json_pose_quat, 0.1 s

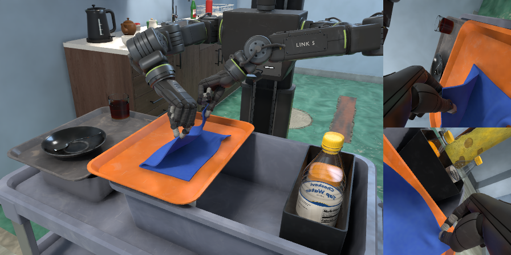R 684 12 990, 27 2 -96, 0 100 2, 0, tips 11 35 103, 14 46 104, 6 38 53, -9 36 47, -18 35 43. L 531 4 981, 50 -2 -87, 0 100 -2, 0, tips 12 -35 106, 14 -46 106, 5 -38 53, -8 -35 47, -18 -35 43. Camera 1193 320 1291, -79 -43 -43, -48 88 0
{"right": {"position": [0.684, 0.012, 0.990], "rotation": [0.139, 0.000, 0.990, 0.009], "gripper": 0.000, "thumb": [0.011, 0.035, 0.103], "index": [0.014, 0.046, 0.104], "middle": [0.006, 0.038, 0.053], "ring": [-0.009, 0.036, 0.047], "little": [-0.018, 0.035, 0.043]}, "left": {"position": [0.531, 0.004, 0.981], "rotation": [0.259, -0.001, 0.966, -0.009], "gripper": 0.000, "thumb": [0.012, -0.035, 0.106], "index": [0.014, -0.046, 0.106], "middle": [0.005, -0.038, 0.053], "ring": [-0.008, -0.035, 0.047], "little": [-0.018, -0.035, 0.043]}}

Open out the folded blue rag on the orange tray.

{"right": {"position": [0.683, 0.009, 0.994], "rotation": [0.140, 0.000, 0.990, 0.010], "thumb": [0.015, 0.052, 0.095], "index": [0.017, 0.030, 0.095], "ring": [-0.009, 0.037, 0.047]}, "left": {"position": [0.532, 0.001, 0.983], "thumb": [0.016, -0.063, 0.094], "index": [0.019, -0.019, 0.093], "middle": [0.005, -0.037, 0.053], "ring": [-0.008, -0.036, 0.047]}}
